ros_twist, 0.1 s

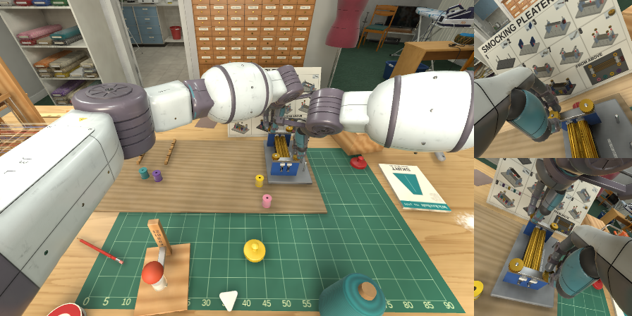R 737 -209 125, 1 0 -100, 97 -24 1, 0, tips 18 51 149, 34 71 153, 7 65 151. L 908 -137 117, 1 1 -100, -98 -19 -1, 9, tips 23 -43 152, 34 -73 155, 8 -70 153. Base. Head 0 41. Camera 189 0 585, 75 0 -66, 0 -100 0

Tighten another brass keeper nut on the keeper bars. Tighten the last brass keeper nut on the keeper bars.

right_twist: {linear: {x: 0.001, y: 0.000, z: 0.012}, angular: {x: 0.02, y: -0.02, z: 0.04}}
right_gripper: {position: 0.000}
right_thumb: {thumb_x: -0.011, thumb_y: -0.150, thumb_z: 0.041}
right_index: {index_x: 0.018, index_y: 0.110, index_z: 0.021}
right_middle: {middle_x: -0.001, middle_y: 0.099, middle_z: 0.031}
left_twist: {linear: {x: 0.000, y: 0.002, z: 0.012}, angular: {x: 0.00, y: 0.00, z: 0.00}}
left_gripper: {position: 0.000}
left_thumb: {thumb_x: -0.008, thumb_y: 0.083, thumb_z: 0.032}
left_index: {index_x: 0.003, index_y: -0.053, index_z: 0.021}
left_middle: {middle_x: 0.001, middle_y: -0.042, middle_z: 0.011}
cmd_vel: {linear: {x: 0.001, y: 0.001}, angular: {z: 0.01}}
head: {pan: 0.00, tilt: 0.00}
